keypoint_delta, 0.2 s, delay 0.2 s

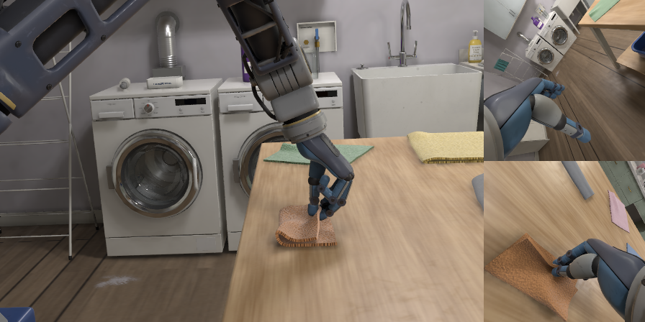R 98 286 915, -29 96 6, 94 30 -17, 0, tips 12 31 106, 21 41 105, 7 43 107, -9 36 47. L -369 103 961, 0 100 0, -7 0 -100, 81, tips 13 10 103, 18 -89 104, 3 -89 105, -11 -90 102. Camera 318, -1 22 98, 100 6 0

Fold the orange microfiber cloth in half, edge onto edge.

R515502497488495499488497500t501519494i498494498m497490495r500500500 L500500500500500500500500500
